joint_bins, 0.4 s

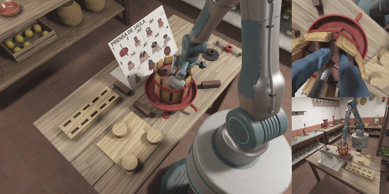R joints 28 24 138 14 10 -57, 381 -176 204, 14 -3 -99, -26 96 -7, 25. Torso joints 255. Base. Camera 98 430 1029, 35 -43 -83, -79 -62 -1

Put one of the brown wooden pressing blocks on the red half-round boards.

129 108 128 112 148 143 70 128 128 128 128
